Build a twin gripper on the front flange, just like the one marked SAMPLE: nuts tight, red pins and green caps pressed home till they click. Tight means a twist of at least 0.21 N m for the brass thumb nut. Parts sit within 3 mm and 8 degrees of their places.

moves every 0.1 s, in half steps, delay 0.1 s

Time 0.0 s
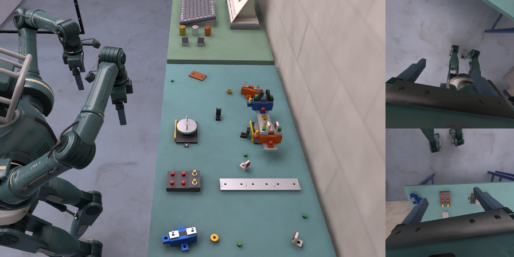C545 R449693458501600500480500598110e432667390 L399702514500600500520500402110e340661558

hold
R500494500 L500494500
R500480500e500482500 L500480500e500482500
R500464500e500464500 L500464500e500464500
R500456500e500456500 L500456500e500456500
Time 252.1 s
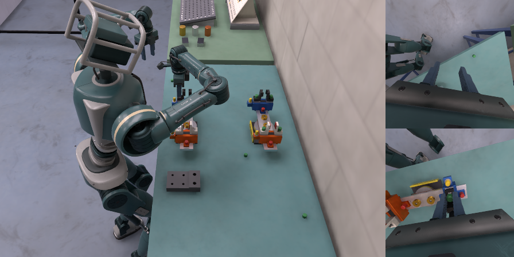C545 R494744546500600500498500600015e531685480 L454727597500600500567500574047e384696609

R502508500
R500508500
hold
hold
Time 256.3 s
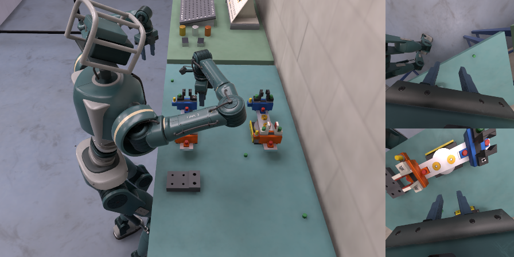C545 R525732513506600500517499599034e543681441 L454727597500600500567500574047e384696609

R581524413498514496500
R579524413498514496500
R579524413498514496500
R579524415496516496500e483516420
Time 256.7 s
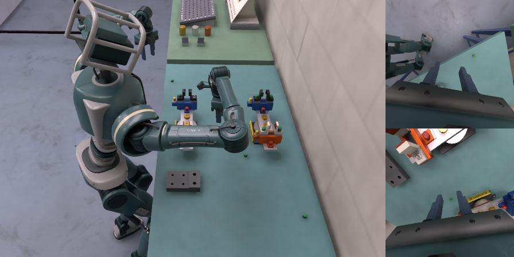C545 R540736496508600499527499596034e542686424 L454727597500600500567500574047e384696609

R581524413496516496500e479514426
R579522415498514496500e477518432
R581524411498514496500e475520436
R579524413498514496500
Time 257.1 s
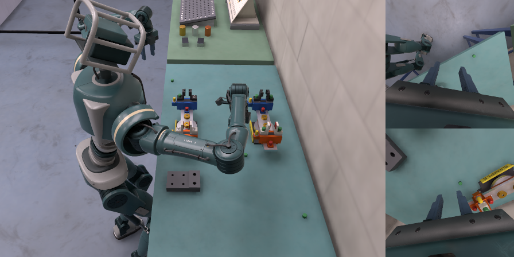C545 R558742477510599496538499593034e538690407 L454727597500600500567500574047e384696609

R579522415498514496500
R579522415498514496500
R581524413498514496500
R581524411496514496500
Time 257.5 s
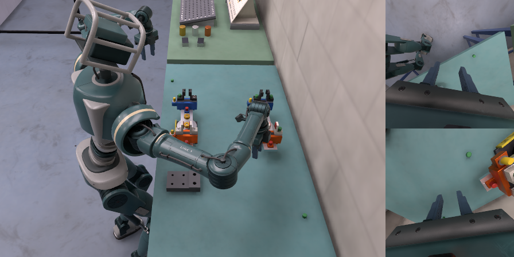C545 R579748455512599494549499587034e532695395 L454727597500600500567500574047e384696609

R579522413496514496500
R579522415498514494500
R579524413498514494500e500502500
R581522413496516496500e506500510
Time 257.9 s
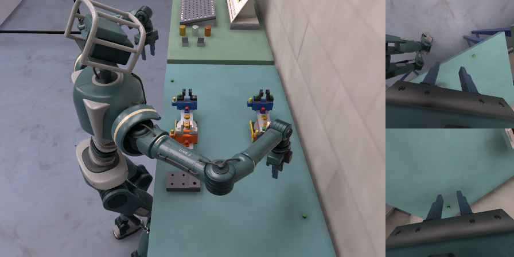C545 R594752438514599491557500582034e530697393 L454727597500600500567500574047e384696609

R581520415498514496500e516506520
R579526415498514496500e520508528
R573530423496514494500e524510536
R557546443496510494500e526518538
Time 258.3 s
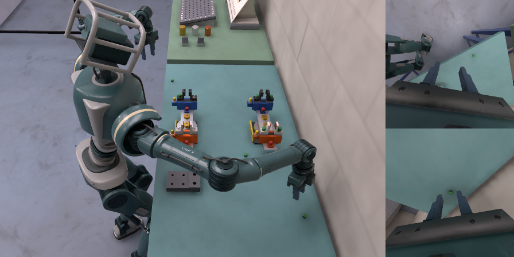C545 R611758418514598488566500575034e533698397 L454727597500600500567500574047e384696609

R536558466498508496500
R518554486
R506540498
R500520502
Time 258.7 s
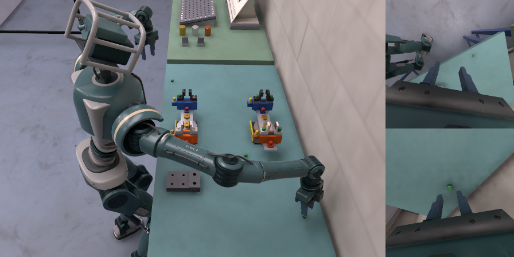C545 R618769411515598486570500572034e537703404 L454727597500600500567500574047e384696609

hold
hold
hold
R502510502
R502520502
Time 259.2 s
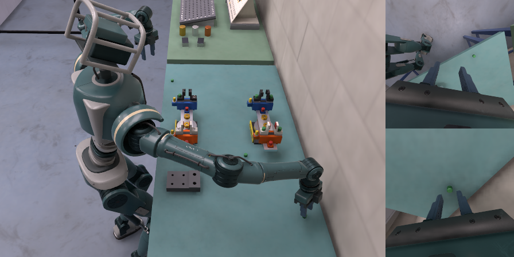C545 R618771411516598486569499572034e537704404 L454727597500600500567500574047e384696609

R502528502
R502530502
R500526500
R500518500
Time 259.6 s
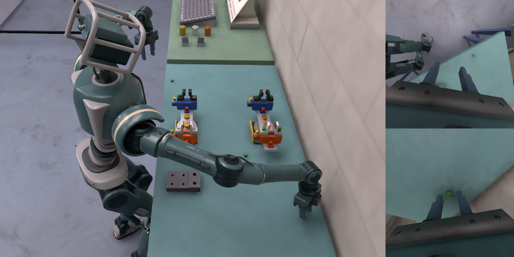C545 R619776412516598486569499572034e538706406 L454727597500600500567500574047e384696609

R500510500
hold
hold
hold
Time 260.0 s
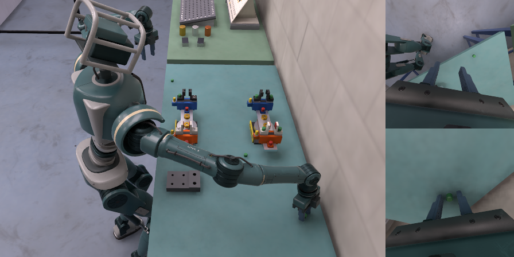C545 R618779412516598486569499572034e538707407 L454727597500600500567500574047e384696609

R500498500500500500466
hold
R500500500
hold
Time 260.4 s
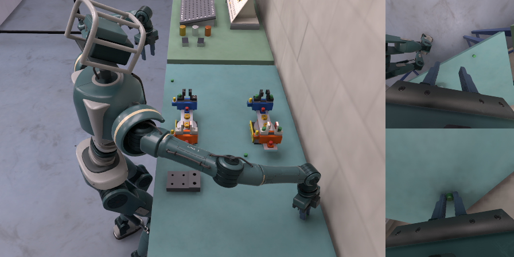C545 R618779412516598486569499572015e538707407 L454727597500600500567500574047e384696609

hold
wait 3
R500486502
R496468504500502500500
R478448516500518500500
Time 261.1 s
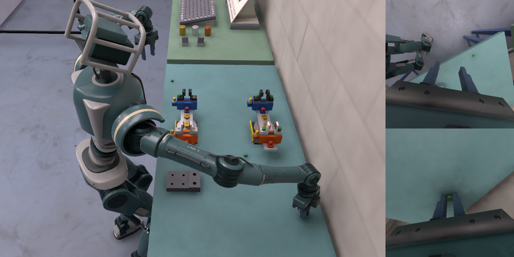C545 R618778412516598486569499572015e538707406 L454727597500600500567500574047e384696609

R456436532500536500500
R432442549500550502500
R415458561500556502500
R407464569500558502500
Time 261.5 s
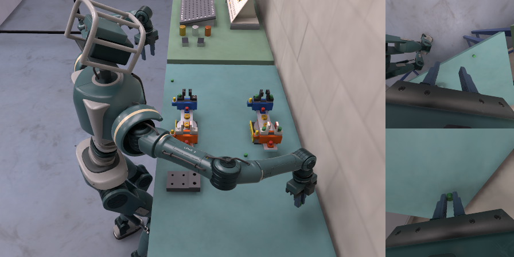C545 R609766419512598483584499554015e534701399 L454727597500600500567500574047e384696609

R405464571500560502500
R407464569500560502500e494482494
R405462571500560502500
R405462571500558502500
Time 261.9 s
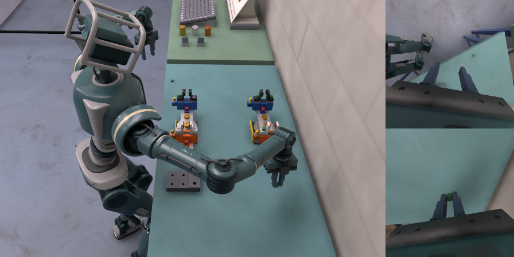C545 R589757434504598479599499512015e532697395 L454727597500600500567500574047e384696609

R407464571500558502500
R405464573502560502500
R405464573502560502500
R405464573500558502500
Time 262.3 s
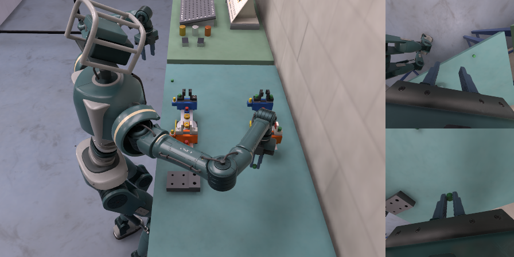C545 R568749449494598480595499468015e532695396 L454727597500600500567500574047e384696609

R407462575500558502500e514480526
R407462575500558502500
R407462575500560502500
R407464575500560502500
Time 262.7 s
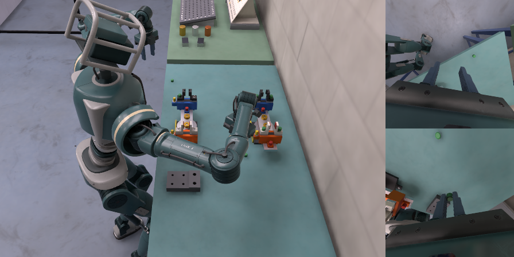C545 R548741465487598485572499430015e535692401 L454727597500600500567500574047e384696609

R407464575502560502500
R405462577502560502500e514466546
R407464575500558502500
R419486567500552502500
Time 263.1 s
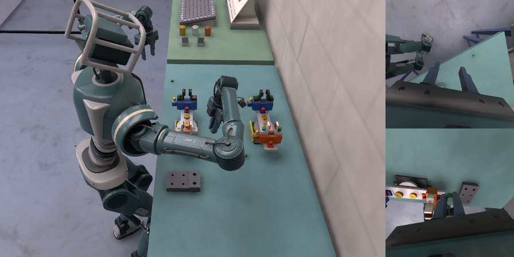C545 R527733481482598493534500406015e538686410 L454727597500600500567500574047e384696609

R431510555502546502500
R460532532502528502500
R482546514
R496546506
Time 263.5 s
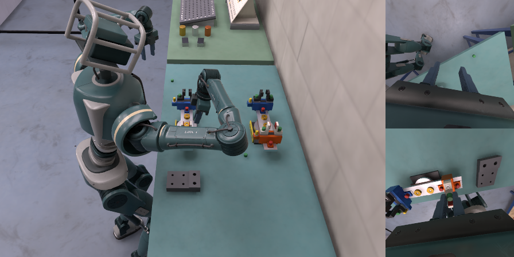C545 R513734492480598500503500400015e540683418 L454727597500600500567500574047e384696609

R500536502
R500518500
hold
R500500500
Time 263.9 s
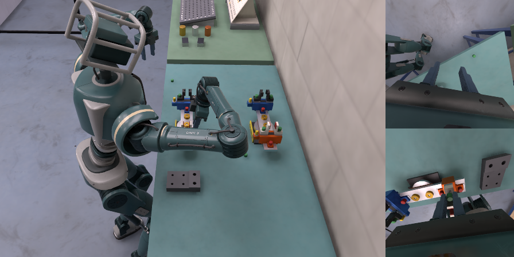C545 R513742492480598500502500400015e541686419 L454727597500600500567500574047e384696609

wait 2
R498504500
R498506500
R498504502
hold
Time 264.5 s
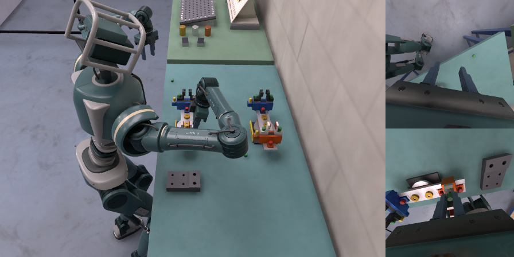C545 R512743492480598500502500400015e541687419 L454727597500600500567500574047e384696609

R500500500
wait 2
R502500500
R504502500
R500506500
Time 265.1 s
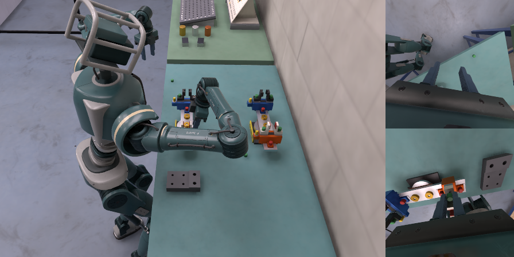C545 R513743492480598500502500400015e541687419 L454727597500600500567500574047e384696609

R496508500
R498508500
R500506500
R500504500
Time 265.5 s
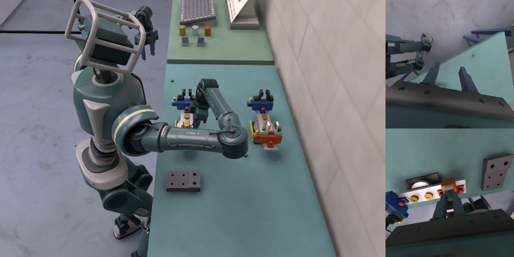C545 R512744492480598500502500400015e542687419 L454727597500600500567500574047e384696609

hold
hold
hold
R500508498
R500514498
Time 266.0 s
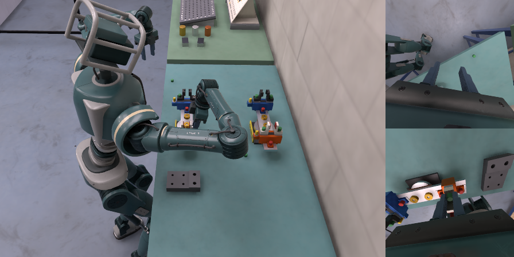C545 R512745492480598500502501400015e542688419 L454727597500600500567500574047e384696609

R502516500
R502520500
hold
hold
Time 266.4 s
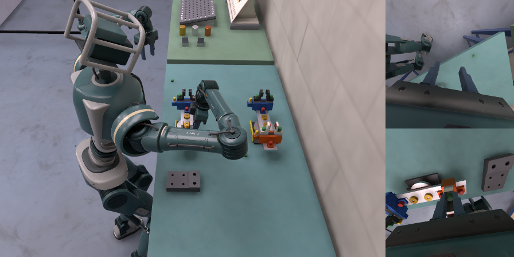C545 R512746492479598500502501400015e542688419 L453727597500600500567500574047e384696609

R500514500
R500508500e500494500
R500502500
R502498500
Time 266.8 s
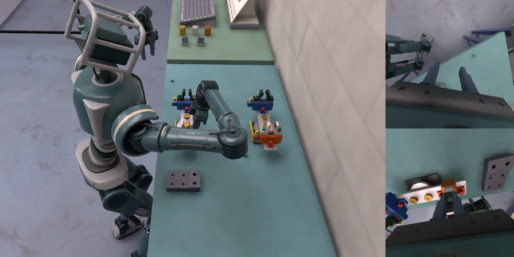C545 R512746492479598500502501400015e542688419 L454727597500600500567500574047e384696609

hold
hold
R500498500
hold
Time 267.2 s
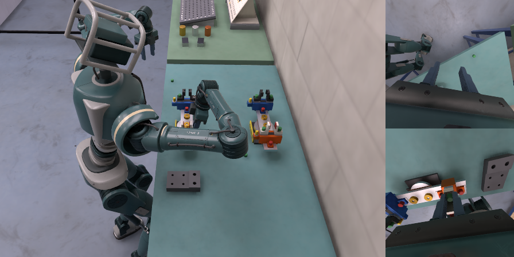C545 R512746492479598500502500400015e542687419 L454727597500600500567500574047e384696609

R500498500
R500488500
R500480500
R500484500
hold
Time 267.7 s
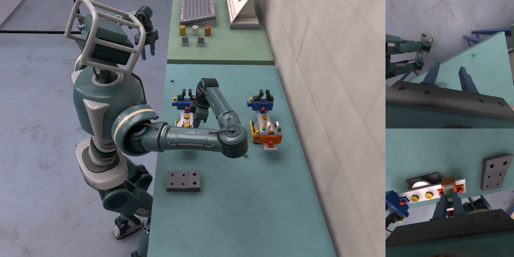C545 R512743492480598500502501400015e541686419 L454727597500600500567500574047e384696609

hold
R500500500
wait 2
R502504500
R504506500
R500508500
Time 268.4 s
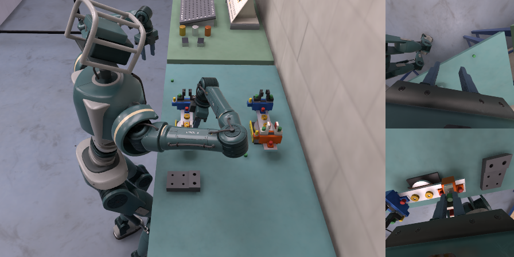C545 R512743492480598500502500400015e541686419 L454727597500600500567500574047e384696609

R496508500
R498508500
R500508500
hold
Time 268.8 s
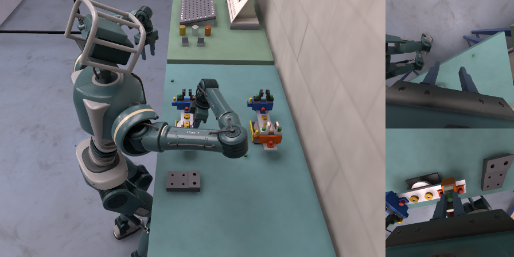C545 R512744492480598500502500400015e541687419 L454727597500600500567500574047e384696609

hold
hold
R502506500
R502510500
R502512500
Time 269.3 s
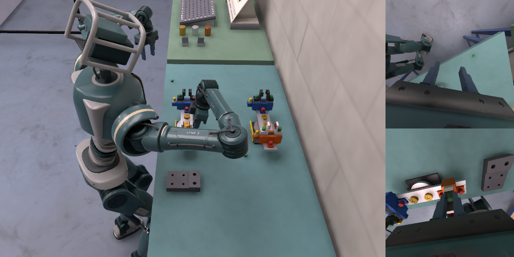C545 R512745492479598500502500400015e542687419 L454727597500600500567500574047e384696609

R502516500
R502522500
R502526498
hold
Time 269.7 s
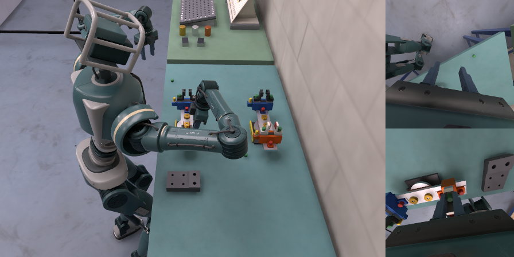C545 R512746492479598500502501400015e542688419 L453727597500600500567500574047e384695609

hold
R502520498
R502512498
R502506500
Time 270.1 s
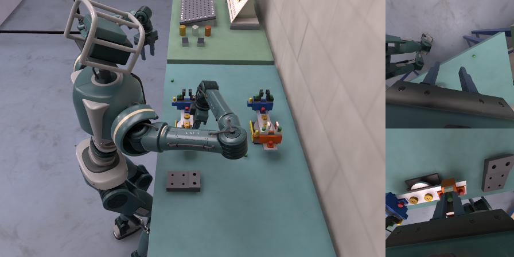C545 R512746492479598500502501400015e542688419 L453727597500600500567500574047e384696609

R502500500
R502498500
hold
hold
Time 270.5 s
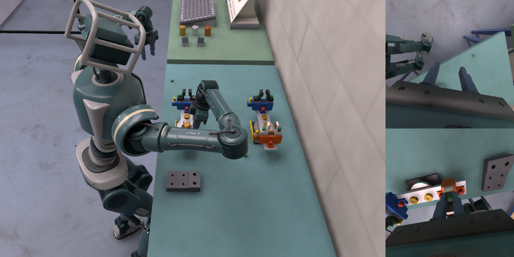C545 R512746492479598500502501400015e542688419 L454727597500600500567500574047e384696609

R502490500
R502480500
R500484500
hold
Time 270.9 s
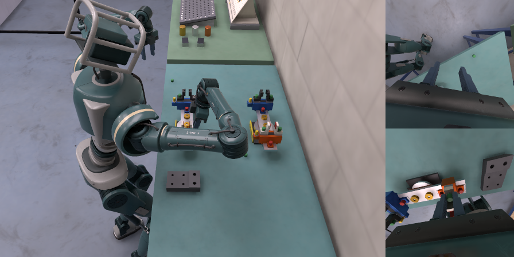C545 R513743492480598500502501400015e541687419 L454727597500600500567500574047e384696609

R500498500
hold
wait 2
R502504500
R504506500
